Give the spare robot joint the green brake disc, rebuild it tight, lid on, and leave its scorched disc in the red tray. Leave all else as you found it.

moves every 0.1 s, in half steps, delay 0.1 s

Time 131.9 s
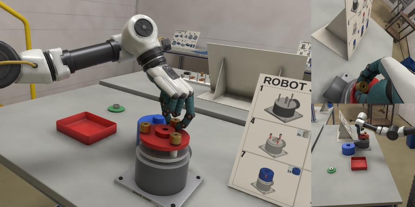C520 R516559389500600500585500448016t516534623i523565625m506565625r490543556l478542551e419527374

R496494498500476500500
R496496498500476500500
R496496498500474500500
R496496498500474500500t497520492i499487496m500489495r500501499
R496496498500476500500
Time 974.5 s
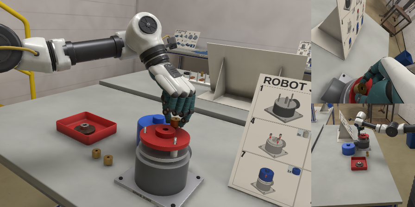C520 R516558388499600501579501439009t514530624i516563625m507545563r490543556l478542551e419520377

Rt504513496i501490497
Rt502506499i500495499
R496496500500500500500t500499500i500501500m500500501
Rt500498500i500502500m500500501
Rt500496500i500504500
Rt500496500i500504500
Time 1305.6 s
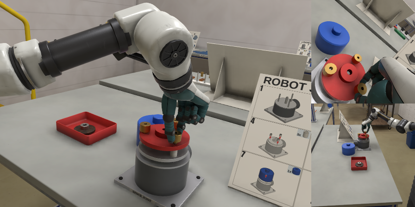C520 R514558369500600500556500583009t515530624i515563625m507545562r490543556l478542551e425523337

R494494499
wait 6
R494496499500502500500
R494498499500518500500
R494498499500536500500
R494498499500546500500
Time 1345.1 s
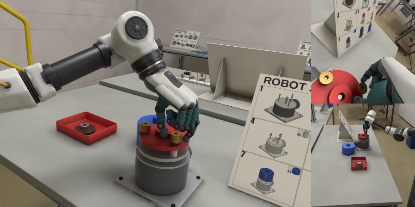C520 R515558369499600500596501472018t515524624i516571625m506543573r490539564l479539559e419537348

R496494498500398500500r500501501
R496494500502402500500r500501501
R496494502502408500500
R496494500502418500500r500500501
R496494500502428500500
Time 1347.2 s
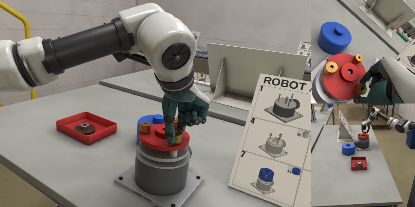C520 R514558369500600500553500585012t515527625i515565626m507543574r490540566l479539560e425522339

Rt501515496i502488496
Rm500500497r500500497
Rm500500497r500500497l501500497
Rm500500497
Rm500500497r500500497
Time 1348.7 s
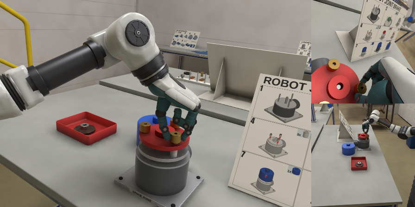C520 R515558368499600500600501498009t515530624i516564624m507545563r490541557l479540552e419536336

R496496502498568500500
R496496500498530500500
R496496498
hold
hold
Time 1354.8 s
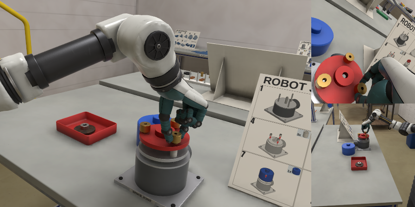C520 R514558369499600500584501554009t515530624i516563625m506544564r490541557l478542552e422529331

R496496500500596500500m500501499r500502499
R496496500500602500500
R496496500500606500500
R494496501498590500500
R494494503498554500500
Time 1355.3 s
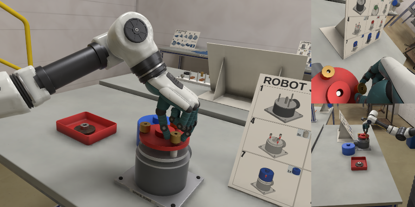C520 R515558368500600501596500473009t515530624i516563625m506545563r490543556l478542551e419537343

hold
hold
hold
hold
Rt502508498i501492498
Rt500501500i500499500
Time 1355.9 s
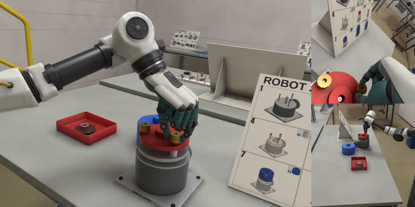C520 R515558368500600500592500460009t514530624i516564625m506545563r490543556l478542551e419537352

Rt500498500i500502500
Rt500496500i500503500
Ri500503500
hold
Rt500498500m500500501r500499501l500500501
Rt501498500m500499505r500498504l501498503
Rt501498501i500501500m500498507l501498505
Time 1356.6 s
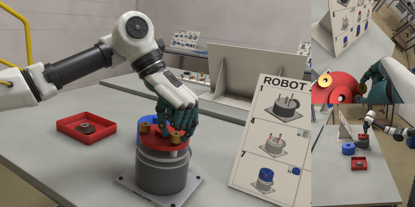C520 R515558369500600500592500460016t514526624i516568625m506545563r490543556l478542551e419536352

R496496498m500498508r500499507l500499503
R496498496500486500500t500499501m500498504r500499505l500499502
R498498496500450500500t500499500m500499503r500499504l500500502
R498496496500416500500m500500502r500500502
R496494496500398500500r500500502l500500502
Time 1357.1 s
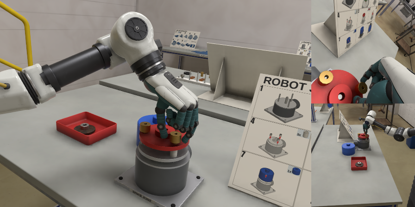C520 R515558369499600500596501472017t515524625i516569625m506542571r490540564l478539556e419537347

R496494498502396500500i499500500l500500502
R496494500502400500500m500501501
R496494500502408500500m500501501
R496494500502418500500l501499501
R498492500502428500500m500501501
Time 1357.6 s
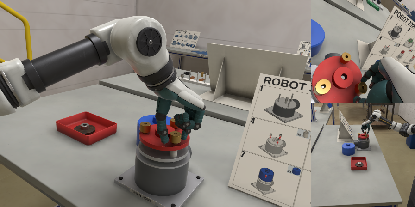C520 R514558368499600499585502553018t515524624i515570625m507543573r490540566l478540559e421531331

R498494500502436500500
R494494501502456500500
hold
hold
R494496499
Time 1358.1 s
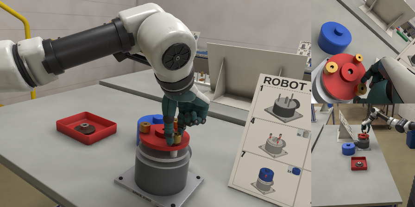C520 R514558369499600500553501585018t515524624i515570625m507544574r490540566l479539559e425522339

hold
Rt500505500i500495500
hold
Rt500505500i500494500
Rt500501500i500498500
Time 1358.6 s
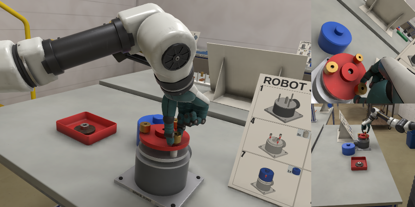C520 R514558369499600500553501585013t515527624i515566626m507544574r490540566l479539559e425522339

Rt500506498i501493498m500500499r500500499l500500499
Rt501512497i502488496m500500497r500500497l500500498
Rt501514496i502486495l501500497
R494494499i502487496m500500497r500500497
Rm500500497r500500497l501500497
Rm500500497r500500497
Rm500500497r500500497l500500498
Rm500500497r500500497l500500498
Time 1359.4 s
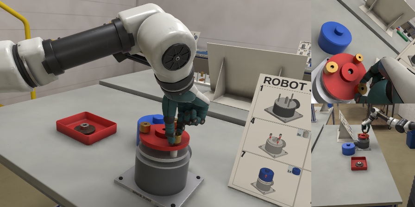C520 R514558369499600500553501585009t515530624i515563625m507544569r490540561l480539555e425522339

R494494499500510498500
R496494496500536500500t502513496m500500497r500501498l500501498
R494494497500556500500
R494494497500570500500m500500497
R496496498500578498500t501512497m500501498r499501499l500501499
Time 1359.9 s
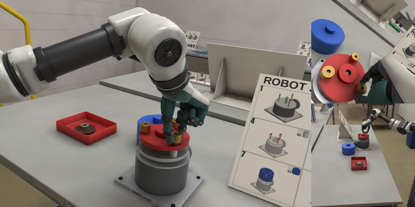C520 R514558368499600500569501572009t515530624i515564625m507544565r491540558l479540552e423527333

R496496498500588500500
R496494498500596500500
R496496498500602500500i502486496r500501499l500501499
R496496498500604500500
R496496498498598500500
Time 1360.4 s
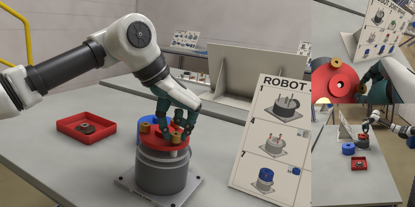C520 R515558368499600500600501505009t516530624i515564625m507545563r490541557l479541551e419536337

R494494501498564500500r500502499
R494494501498526498500
hold
R496496496498500500500
hold
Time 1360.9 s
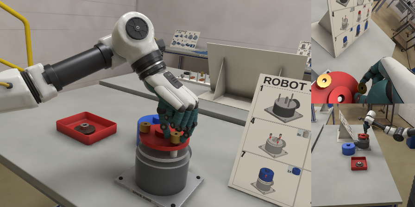C520 R515558368500600501591500460009t516530624i515564625m507545563r490543555l478542550e419537351

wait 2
Rt500506498i501493498
Rt501500500i500499500
Rt500498500i500502500
Rt500496500i500504500
Rt499496500i500504500
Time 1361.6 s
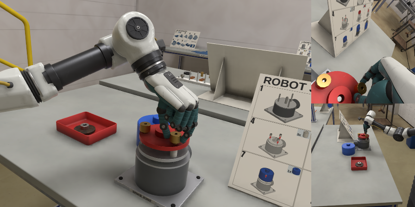C520 R515558368499600500591500460011t516529624i515565626m507545563r490543555l478542550e419536352

Rt500497500
Rt500498500m500499504r500499502l500500503
Rt499498500i500501500m500498507r500498506l500499503
Rm500498508r500498504l501498506
Rm499500506r500498506l500499503
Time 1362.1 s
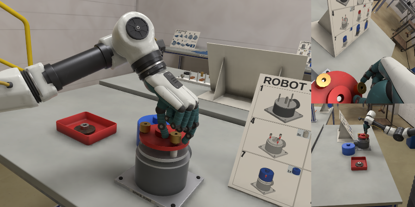C520 R515558368499600500591501460017t516525624i515569626m507544567r490542558l478541553e419536352

R496496500500478500500r500499505l501498503
R496496500502440500500m500500502r500499505l501499503
R498494498500410500500m500500502r500500502
R496494496500398500500r500500501l500500502
R494494499502398500500r500500501
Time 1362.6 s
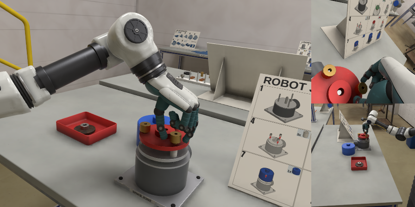C520 R515558368499600499600501492018t515524624i515570626m506543573r490540565l479539558e419537341

R496494498502402500500
R496494500502408500500
R498494500502420500500l500500501
R498494500502428500500
R496494500502438500500
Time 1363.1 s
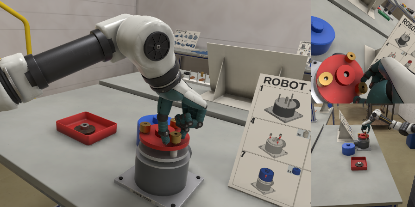C520 R514558368499600499575502566018t515524624i515570626m506543574r490540566l479539559e422529332

R494496503502460498500
hold
R494496499
R494494499500500500500
hold
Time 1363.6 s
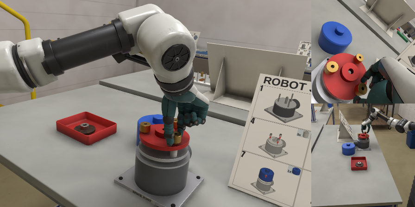C520 R514558369500600500552500585018t515524624i515570626m506543574r490540566l479539560e425522339

hold
Ri500498500
Rt500504500i500495500
Ri500495500
Rt500504500i500495500
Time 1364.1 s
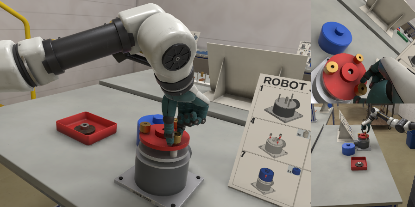C520 R514558369500600500552501585015t515525624i515567626m506543574r490540566l479539560e425522339

Rt500503500
Rt500499500
Rt500504499i500493498m500500499r500500499l500501499
Rt501509498i502489497m500500497r500500497l501500497
Rt501505499i501493498
Rt501506499m500500497r500500497l501500497
Rm500500497r500500497l500500497
Rm500500497r500500497
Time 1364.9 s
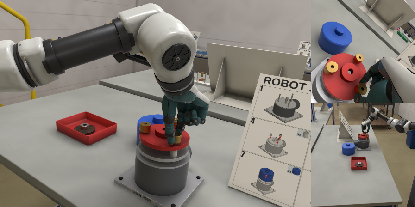C520 R514558369500600500552501585011t515528624i516564625m506543570r490540563l479539556e425522339

Rt500505499m500500497r500500497l500501498
R494496497500516500500
R494496497500542500500m500501498r500501498l500501499
R494496497500560500500
R494494499500572500500t501507498i501491497m500501498l500501499
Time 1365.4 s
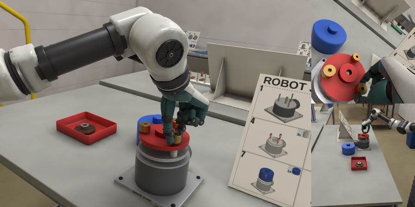C520 R514558369499600499566501575011t515529624i515564625m506544567r491540559l479540554e424525335

R494494499500580500500t501508498i501489497m500500497r499501498l500501498
R494494499500590498500t502509498i502486496m500500497
R494494499500596498500t502510498i502485496
R496496498500602500500t501511497i502484495r500501499l500501499
R496496498500604500500
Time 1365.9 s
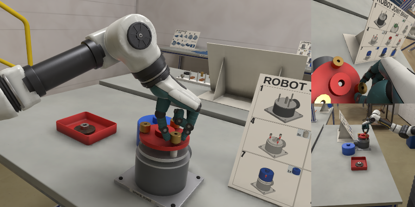C520 R514558368500600500599500511010t516530624i515565626m507544563r490541557l478541552e419535333

R494494499498594500500m500501500r500501499
R494494499498558500500r500501499
R494494499498522500500
hold
hold
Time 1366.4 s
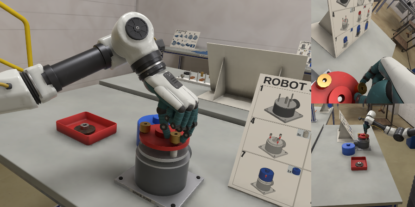C520 R515558368500600501592500460010t516530624i515564625m507545563r490543556l478542551e419537350

R496496500500500500500
hold
hold
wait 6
Rt499507498i501491497
Rt500501500i500498500
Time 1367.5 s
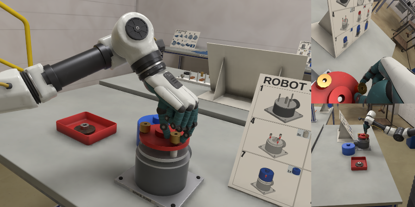C520 R515558368500600501592500460010t516530624i515564625m507545563r490543556l478542551e419537351

Rt500498500i500502500
R496496498t500496500i500504500
Rt500496500
Ri500502500
Rt500498500i500502500m500499504r500498502l500499501
Rt500498500m500500506r500497504l501498505
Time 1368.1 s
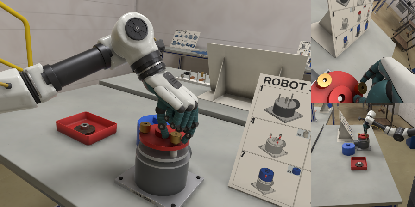C520 R515558368500600501592500460017t516526624i515569625m507545563r490543556l478542551e419537351

Rm500500506r500498506l500499503
Rm500500503l501498505
R496494500500486500500m500500502l500499504
R496494498498448500500m500500502r500500502
R496494496498414500500r500500502l500500502
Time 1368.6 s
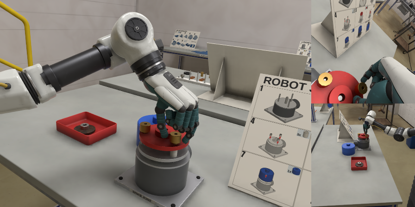C520 R515558369500600501594500466019t515524624i515570625m507545570r490540562l478539558e419537350

R496494496500398500500m500500502r500500502
R496494498502398500500m500500502r500500502l501500501
R496494500502402500500r500500502
R496494500502408500500m500500502
R498492500502418500500
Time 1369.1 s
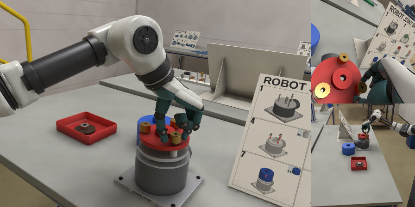C520 R514558368499600499588501547019t515524624i515570625m507545572r490540565l479539559e420533331

R498494500502428500500m499499501
R496494500502434500500
R494496501500456500500m500499501
R492496501500480500500
hold
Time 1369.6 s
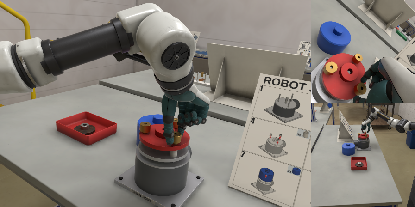C520 R514558368499600500553501585018t515524624i515570625m506543574r490540566l479539559e425522338

R494494499
hold
hold
Rt500504500i500495500
hold
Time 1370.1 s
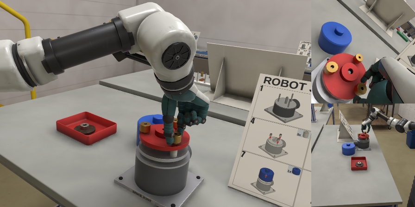C520 R514558368499600500553501585018t515524624i515570625m507543574r490540566l479539559e425522339

Ri500495500
Rt499503500i500496500
Ri500499500
Rt500501500i500496499
Rt501505499i501492498m500500498r500500498l500500499
Rt501510497i502487496m500500497r500500497l500500497
Rt501511497i502487496m500500497
Rt501512497i502486496m500500497r500500497
Rm500500497r500500497l501501498
Rt501510498i502489497m500500497l501501498
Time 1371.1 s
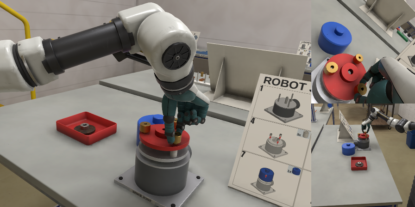C520 R514558369499600500553501585010t515529624i515564625m507543571r490540563l479539557e425522339

R496496496500512498500t500505499i500493499m500500497r500500497l501501498
R496496496500536500500i500494499m500500497l500500498
R494496497500558500500i500493498m500500497r500501498l500500498
R496496498500572500500t501507498i502490497m500500497
R496498498500582500500t501508498i502488497r500501498l500501498
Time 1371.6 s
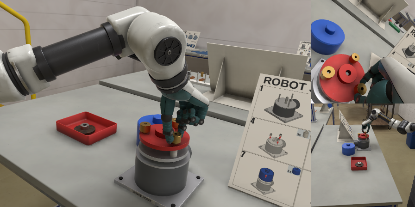C520 R514558369499600499569501572010t515529624i515565626m507544566r490540559l479540553e423527333

R496498498500590500500t501510497i502487496m500501498
R496498498500596498500t501511497i502486496r499501498
R496498498500600498500t501512497i502485495l500501499
R496498498500604500500m500501499r499501499
R496498498498596500500r500502499
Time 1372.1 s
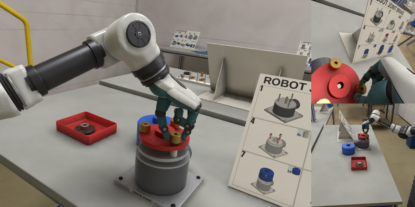C520 R515558368500600501600500504010t516529624i516564626m507545564r490542556l478541551e419536337

R494496501498560500500
hold
hold
Rt500512497i502486496
Rt500506498i501493498
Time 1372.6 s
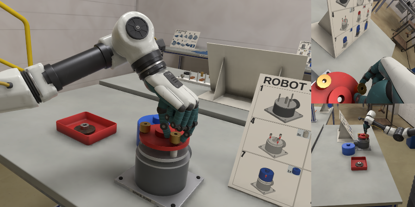C520 R515558368500600500591500460010t516529624i516564625m507545563r490543556l478542551e419537351

Rt499500500i500501500
Rt500497500i500502500
Rt500495500i500504500
R496498498500500500500
Rt500498500
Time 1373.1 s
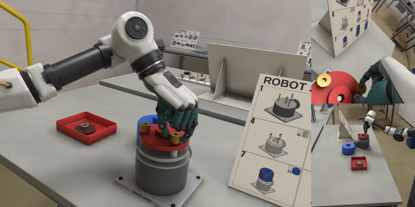C520 R515558368500600500592500460016t516526624i516568626m507545563r490543556l478542551e419537351

Ri500501500m500499503r500498502l500499502
Rt499499500m500498507r500499504l500499503
Rm500498507r500498507l501498506
Rm499499507l500499504
R498496498500474500500i499501500m499500505r500500504l500500503
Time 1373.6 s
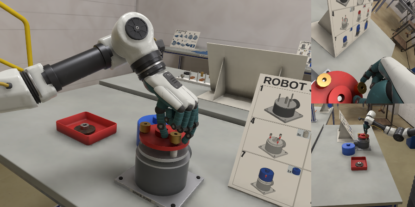C520 R515558368500600500591500460017t516524624i516569626m507543570r490541561l478540555e419537351

R498496498500436500500m500500502r500500502l500500502
R498496496500408500500m500501502r500500502
R496494496500398500500
R496494498502398500500r500500502l500500501
R496492500502404500500r500499501
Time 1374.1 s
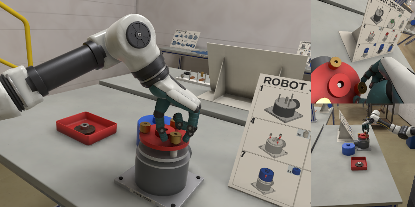C520 R514559368499600499598501520018t516524624i515570626m506544574r490541565l478540558e419536336

R496494502502410500500r500499501
R498494500502422500500l501499501
R498494498502430500500
R498494498502440500500
R494496501500462498500
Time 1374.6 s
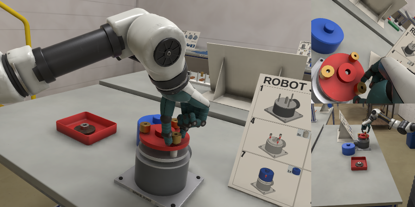C520 R514558368499600500562501578018t516524624i515570626m506544574r490540566l479539559e423526334

R492496501500484498500
hold
R494494497500500500500
hold
hold
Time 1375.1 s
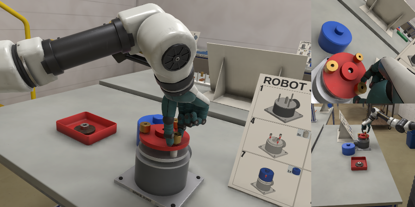C520 R514558368500600499553501585018t516524624i515570626m506544574r490540566l479539560e425522339

Ri500498500
Rt499504501i500494500
hold
Rt500504500i500494500
Ri500497499
Rt501505498i501493498m500500499r500500499l500500499
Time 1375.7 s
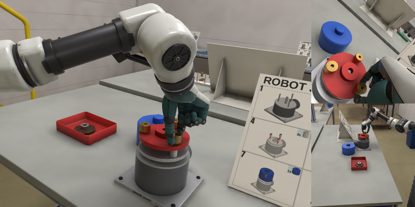C520 R514558368500600499553501585012t515528625i515566626m506544574r490540566l479539560e425521339

Rt501509498i502489497m500500497r500500497l500500497
Rt500506499i501492498
R494494499t500506499i501492498m500500497r500500497l501500497
Ri501491498m500500497r500500497l501501498
Rm500500497l501501498
Rt500507498m500500497r500500497l500500498
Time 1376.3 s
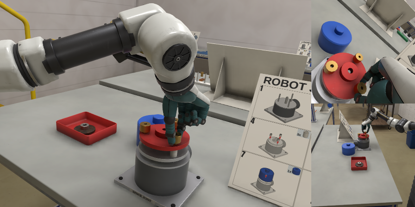C520 R514558368500600499553501585010t515529624i515565625m506544570r490540562l479539556e425521339

Rm500500497l500500498
R494496499500516500500i501491497m500500497r500501497l500500498
R494496499500540500500i501490497m500500497l500501498
R494494499500558498500t501508498m500500497r500501498
R494494499500568498500t502509498r500501498l500501499
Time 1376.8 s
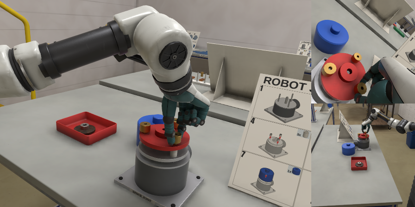C520 R514558368499600499562501578010t514529624i515564625m507544565r490541558l479540553e424525336

R494494499500578500500t502510498i502489497m500501498l500501499
R494494499500588500500t502511497i502487496r499501499
R494496501500596500500t502511497i502486496r499501499
R496496500500600500500r499502499
R496494500500604500500
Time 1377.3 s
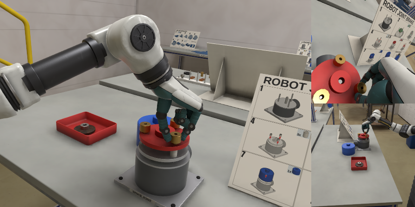C520 R515558368499600500598501521009t515531624i515564625m507545563r490542556l478542551e419535333

R496494500500596498500
R494494503498560498500
R494494501498524500500
hold
hold
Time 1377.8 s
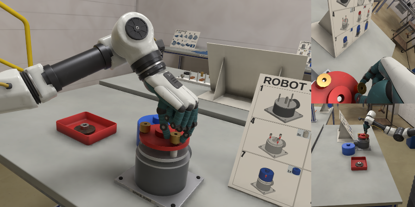C520 R515558368500600500592500460009t514530624i515563625m507545562r490543556l478542551e419537351

Rt501507498i501492498
Rt501503499i501496499
Rt500499500i500500499
Rt500498500i500502500
Rt500496500i500504500
Rt500495500
Rt500497500
